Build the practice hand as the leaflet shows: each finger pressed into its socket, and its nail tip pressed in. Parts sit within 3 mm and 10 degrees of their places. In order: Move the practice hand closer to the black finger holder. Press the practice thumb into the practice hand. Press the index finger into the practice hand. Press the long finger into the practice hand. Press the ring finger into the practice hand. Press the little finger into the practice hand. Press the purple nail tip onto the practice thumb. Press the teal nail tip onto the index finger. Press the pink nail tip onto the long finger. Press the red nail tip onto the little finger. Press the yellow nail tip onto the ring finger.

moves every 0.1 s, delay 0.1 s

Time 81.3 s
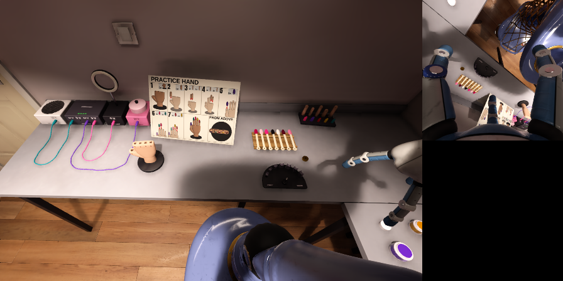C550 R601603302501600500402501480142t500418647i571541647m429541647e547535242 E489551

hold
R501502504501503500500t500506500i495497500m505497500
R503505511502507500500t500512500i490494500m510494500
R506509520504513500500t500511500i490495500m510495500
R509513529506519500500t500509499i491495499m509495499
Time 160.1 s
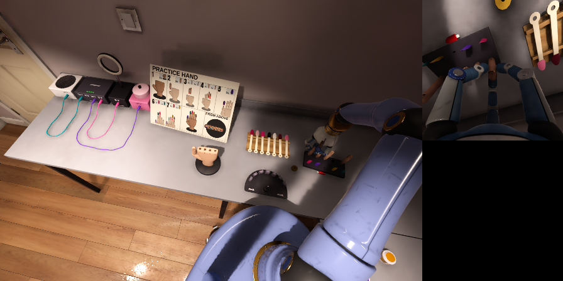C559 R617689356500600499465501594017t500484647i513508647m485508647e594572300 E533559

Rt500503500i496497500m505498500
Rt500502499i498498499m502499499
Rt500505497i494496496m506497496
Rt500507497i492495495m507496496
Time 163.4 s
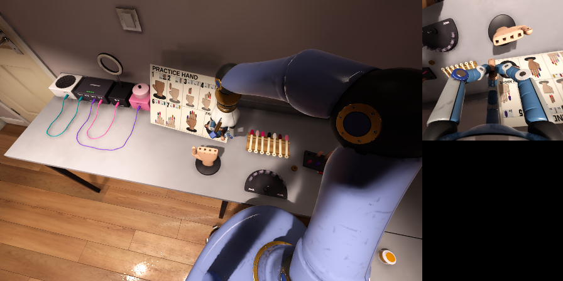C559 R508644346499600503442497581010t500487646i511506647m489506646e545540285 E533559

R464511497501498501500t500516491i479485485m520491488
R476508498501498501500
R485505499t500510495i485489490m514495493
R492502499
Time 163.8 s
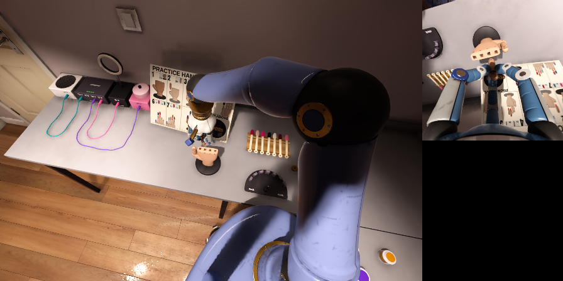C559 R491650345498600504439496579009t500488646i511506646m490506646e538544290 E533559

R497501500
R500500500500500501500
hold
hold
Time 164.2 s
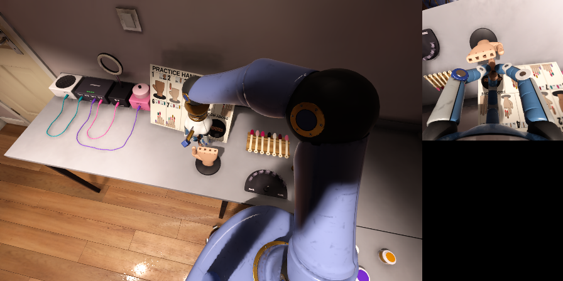C559 R489650344498600504438496579009t500487646i511506646m489506646e537545290 E533559

hold
R500502500499497501500
R500504500498495502500
R499505500498494503500
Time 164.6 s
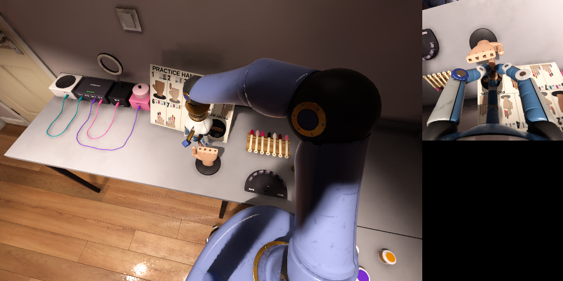C559 R489651345497600503437496578009t500487646i511506646m489506646e537545291 E533559

R499506500499495503500
R501506500499497501500
R501505499
R500503499
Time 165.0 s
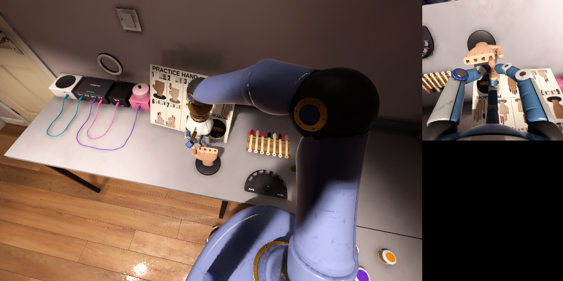C559 R488653344493600500432495573009t500487646i511506646m489506646e539547293 E533559

hold
hold
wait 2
R500501500t501511494i484489489m513494492
R500503501
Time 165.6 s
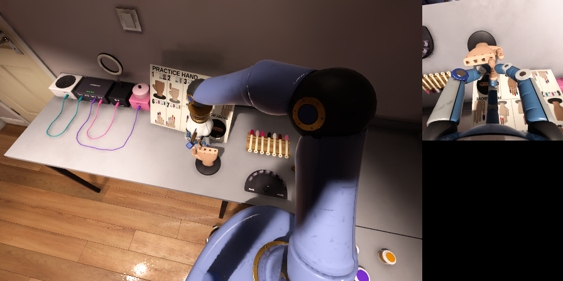C559 R489654344494600500432495573009t500487646i511506646m489506646e539547293 E533559

R500503500
R500503500
R500503500
R500503500
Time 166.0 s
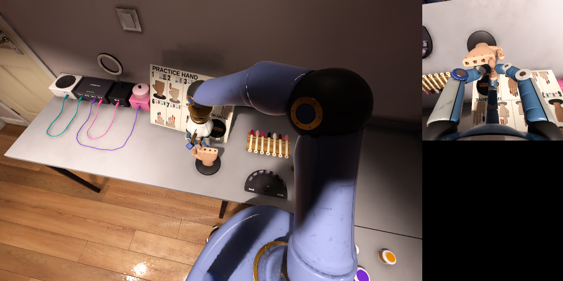C559 R488656344494600500432495573009t500487646i511506646m489506646e538547294 E533559

R500502499
hold
R500501500t501512494i483489489
Rt501513493i481488487m516493491
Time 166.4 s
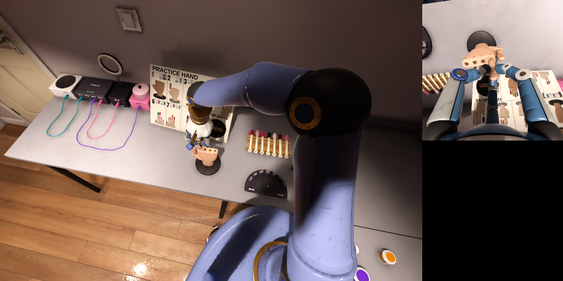C559 R488656344494600500432495573009t500487646i511506646m489506646e538548294 E533559

Rt501515492i479487485m518492489
Rt501516491i478486484m519491488
Rt501516491
Rt501516492m519491489
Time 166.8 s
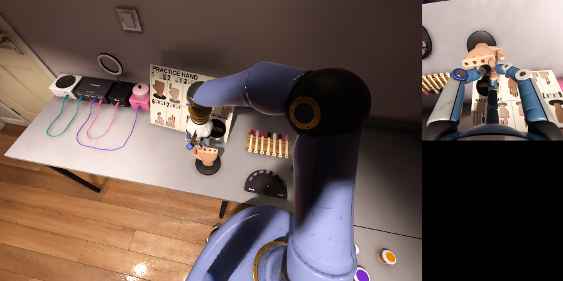C559 R488656344494600500432495573009t500488646i511506646m489506645e538548294 E533559

Rt501515492
R500502500t501515492
R500504500t501515492
R500505500t501515492
R500505500t501515492
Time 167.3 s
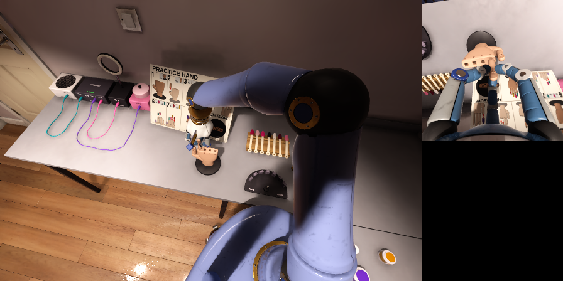C559 R488657344494600500432495573009t500488646i511506646m489506646e538548295 E533559

R500506499t501515492
R500507499t501515492m518491489
R500508500t501515492
R501509500t501515491
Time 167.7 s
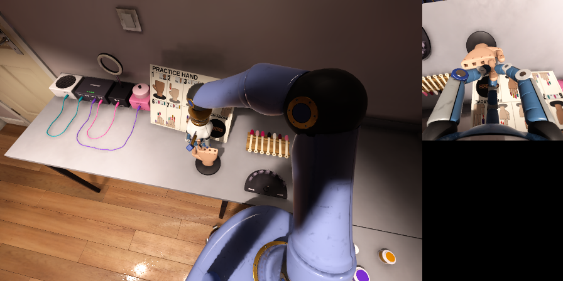C559 R488658344493600501432495573009t500488646i511506646m489506645e538548295 E533559

Rt501515491
Rt501515492
Rt501515492
Rt501515492
Rt501515492
Rt501515492
R500505500t501515492m518492490
R500502500t501515492
R500499499t502516492
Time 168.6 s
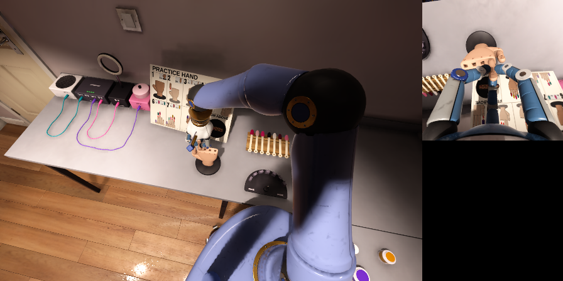C559 R488659345493600501432495573009t500488646i510506646m489506645e538549296 E533559

R500498499t502515492
R500497500t502515491
R500497500t501510495i484489489m511495494
Rt501512494i481488487m514494493
Rt502514493i479487485m516493491
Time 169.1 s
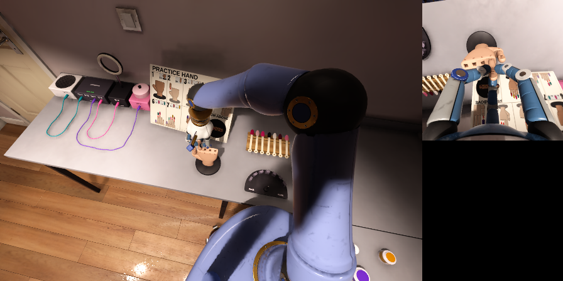C559 R488658344494600500432496573009t500487646i511506646m489506646e538548295 E533559

Rt502516491i478486483m518491488
Rt502516491
Rt502515492m518491489
R500499500t502515491i477486483m518492489
Rt502515491
Rt502515491
Rt502515492
R500500500t502515492
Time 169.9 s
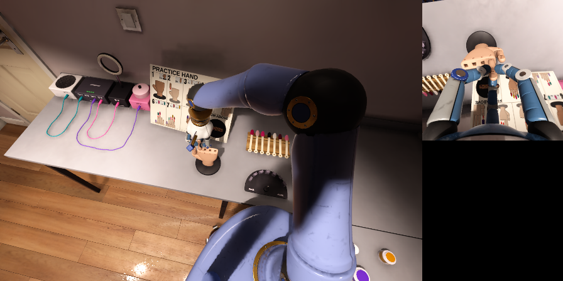C559 R488659344494600500432495573009t500488646i511506646m489506646e538548295 E533559

Rt502515492
Rt502515492i478486484
Rt502515492
Rt502514492i479487484m517492490
R500498499t501507497i489493494m508496496
R501497499t500499500i500500501m500500501
R501497499i501500500m499500500
Rt500499499i501500499m499501499
Rt500498500i501501499m499501499
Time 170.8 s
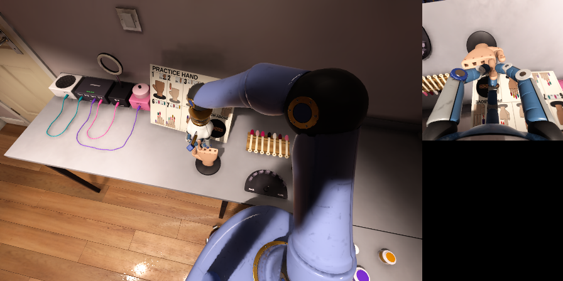C559 R489658344494600500432495573013t500486646i512507647m487507647e538548295 E533559

R500499500t500497500i502501499m498501499
Rt500491500i509505499m492505500
Rt500491500i508505500
hold
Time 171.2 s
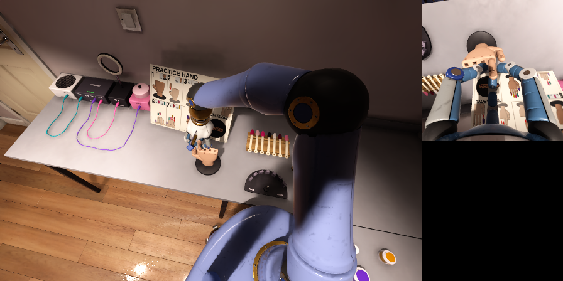C559 R489658344494600500432495573025t500479646i517510646m483510646e538548295 E533559

hold
hold
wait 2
R500489500
R503477500500499500500
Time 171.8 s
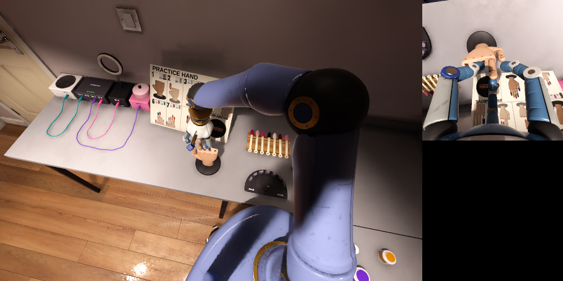C559 R489658344494600500432495573033t500475646i521513646m479512646e538548295 E533559

R515469499500498500500
R528466499500496500500
R543471499500494500500
R555480499500493499500t500501500i498499500m502499500
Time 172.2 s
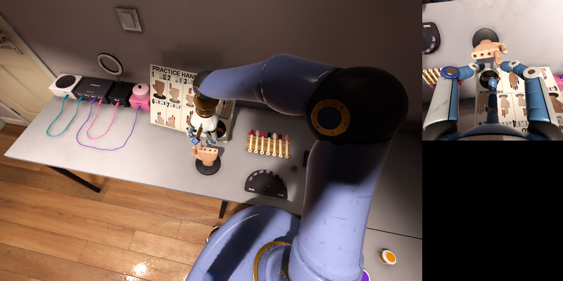C559 R495645344493600501429495571033t500475646i521513646m479512646e543542288 E533559

R562491499500492498500t500502500i497498499m503498499
R564500499500492499500t500510496i486492494m514492494
R564508499500492499500t500502501i499499501m501499501
R564512499500492498500t500507498i492495497m509495497
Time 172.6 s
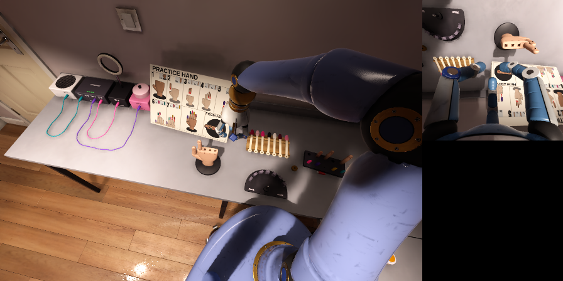C559 R521640344494600501422495562023t500479645i516510645m484509645e554537279 E533559

R563515499500492498500t500497502i505503503m495503503
R562517499500492498500
R561518499500493498500
R561518500500493499500i503501501m497502501
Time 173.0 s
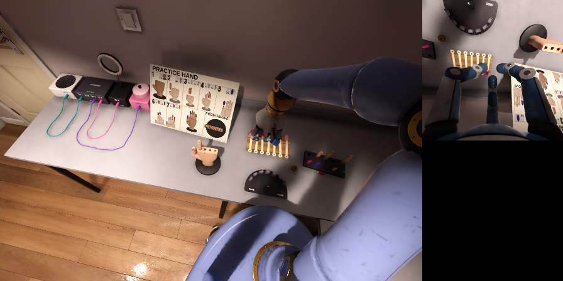C559 R549647344496600501414496552022t500480646i516510646m484509646e564537278 E533559

R562517499500492499500
R563515497500492498500
R562515498500493498500
R561516499500493498500
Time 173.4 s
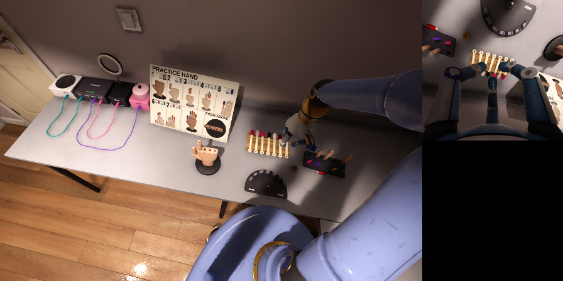C559 R576654344497600500409497541027t500479646i518510647m482511647e576542280 E533559

R561516499501492498500
R561516499501492499500
R560515500500492499500
R560515501500493498500
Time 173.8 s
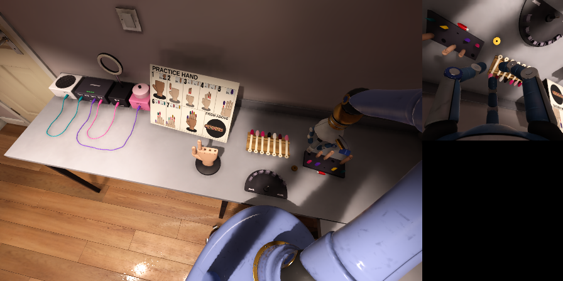C559 R604662344498600500405498530027t500479646i519510647m481511647e590550281 E533559

R561516501501493498500
R561517502501492498500
R556516500501493498500
R548514498501494498500
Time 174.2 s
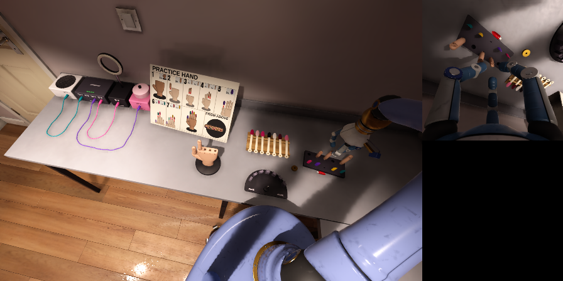C559 R631669344499600499402499518027t500479646i519510647m481511647e603562282 E533559

R538510498500495498500
R528507500500496499500
R518504501
R511502501501499499500
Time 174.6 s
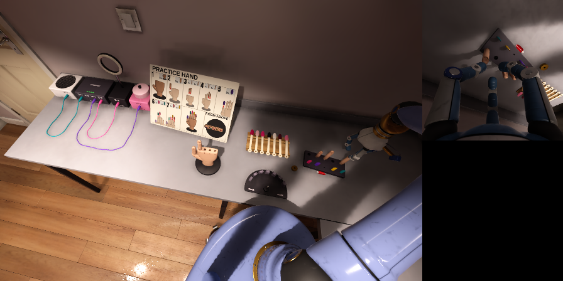C559 R648674343500600499401500510027t500479646i519510647m481511647e611573283 E533559

R505501501
hold
hold
hold
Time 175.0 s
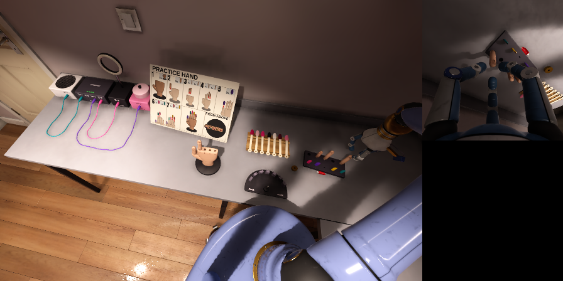C559 R651675344500600500400500509027t500479646i519510647m481511647e612575283 E533559

hold
R499508500
R499517500500499500500
R500522501
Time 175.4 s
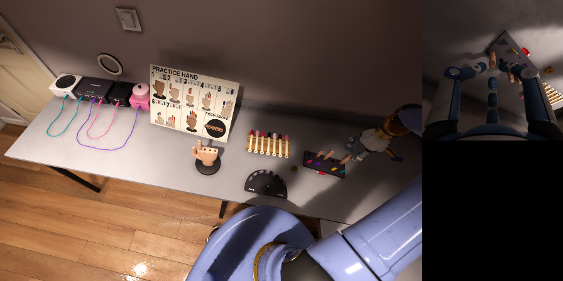C559 R651677344500600500400500509027t500479646i519510647m481511647e612575283 E533559

R500521501
R500516501
R500510501
hold
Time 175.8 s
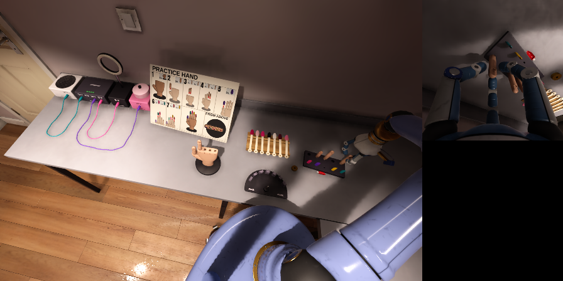C559 R651685344500600500400500508027t500479646i519510647m481511647e614581285 E533559

R500501500
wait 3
Rt500504500i495498500m504497500
hold
Rt500505500i495497500m505497500
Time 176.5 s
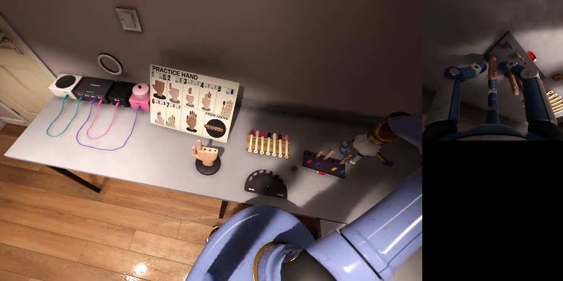C559 R651686344500600500400500508023t500481646i517510647m483510647e614581285 E533559

Rt500504500i495497500m505497500
Rt500504500i495497500m505498500
Rt500499500i499499500m505497500
Rt500501500i497498499m502499499
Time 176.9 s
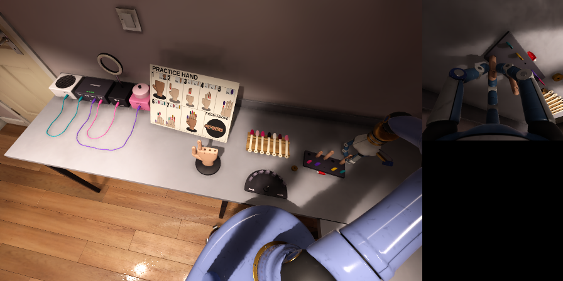C559 R651686344500600500400500508014t500484647i513508648m488507647e614581285 E533559

Rt500505498i493496496m506497497
Rm504498497
Rm505498497
hold
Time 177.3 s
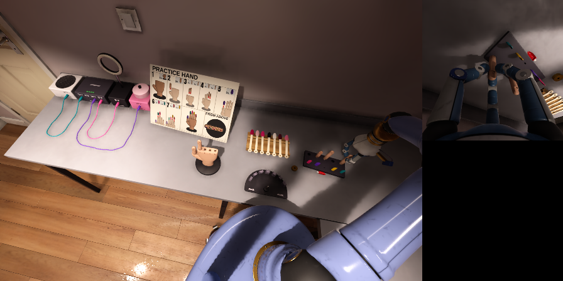C559 R651686344500600500400500508012t500485647i512507647m488506647e614581285 E533559

Rt500507497i491494495m509495495
Rt500511495i486491492m514492492
R500496500t500512494i484490490m515492491
R500489500
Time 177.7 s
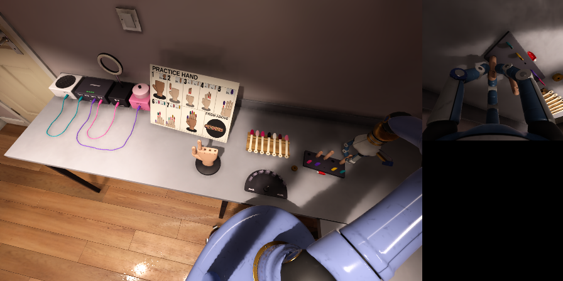C559 R651686344500600500400500508011t500485647i512507647m489506646e614581285 E533559

R500478500
R500468499m515492491
R500462499
R500458500
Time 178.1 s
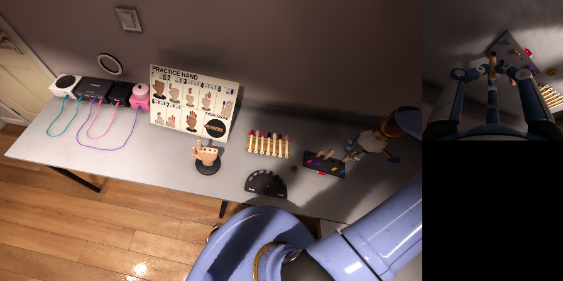C559 R651677344501600500400501508011t500486646i511506647m489506646e612576284 E533559

R490458500t500513493i483490489m517491489
R471464500t500515492i481489488m519490488
R453471501500501500500t500516491i479488486m521488486
R441477502
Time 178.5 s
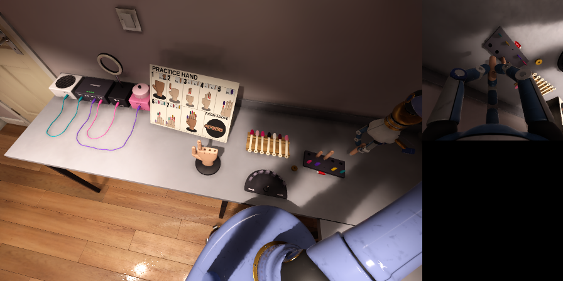C559 R645660344501600500400501508010t500486646i511506647m489506646e607564280 E533559

R436481502
R436483501499501501500
R436483500
R435483499
